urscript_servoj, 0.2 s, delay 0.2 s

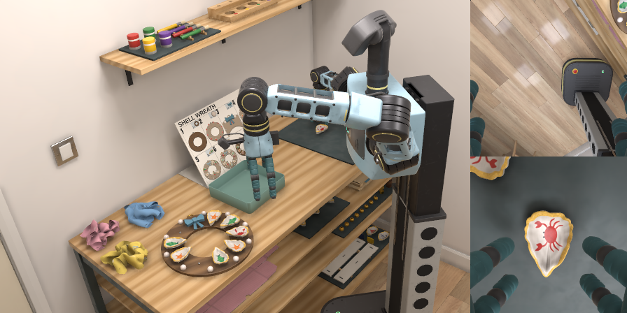R joints -41 38 71 73 51 -92 153, 64 -709 77, 1 0 -100, -81 59 -1, 55, tips 19 -36 131, 19 36 131, -19 36 131, -19 -36 131. L joints -17 141 28 76 -43 102 -78, 451 356 525, 0 0 -100, 0 -100 0, 112, tips 19 66 131, 19 -66 131, -19 -66 131, -19 66 131. Torso joints 773. Base. Camera 538 1400 1242, -2 -85 -53, -99 9 -10
servoj([-0.7223, 0.6629, 1.2362, 1.2696, 0.8933, -1.5994, 2.6674]) # right
rq_move(129) # right
set_thumb([0.019, -0.036, 0.131]) # right
set_index([0.019, 0.036, 0.131]) # right
set_middle([-0.019, 0.036, 0.131]) # right
set_ring([-0.019, -0.036, 0.131]) # right
servoj([-0.3021, 2.4559, 0.4933, 1.3295, -0.7566, 1.7731, -1.3602]) # left
rq_move(0) # left
set_thumb([0.019, 0.066, 0.131]) # left
set_index([0.019, -0.066, 0.131]) # left
set_middle([-0.019, -0.066, 0.131]) # left
set_ring([-0.019, 0.066, 0.131]) # left
set_torso([0.773])
set_base([0.000, 0.000, 0.0000])

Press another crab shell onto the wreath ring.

servoj([-0.6689, 0.6648, 1.1639, 1.1804, 0.8604, -1.5235, 2.6552]) # right
rq_move(116) # right
set_thumb([0.019, -0.039, 0.131]) # right
set_index([0.019, 0.039, 0.131]) # right
set_middle([-0.019, 0.039, 0.131]) # right
set_ring([-0.019, -0.039, 0.131]) # right
set_base([0.000, 0.000, -0.0001])
